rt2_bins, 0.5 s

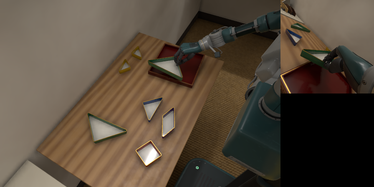R 461 -315 91, 32 33 -89, 70 55 45, 0, tips 15 42 123, 24 52 126, 6 54 125, -10 43 56, -22 42 51. Camera 167 436 908, 35 -47 -81, -83 -56 -3

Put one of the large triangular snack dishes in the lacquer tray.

0 120 106 120 128 129 159 255 128 128 128 128 128 128 128 128 128 128 128 128 128 128 128
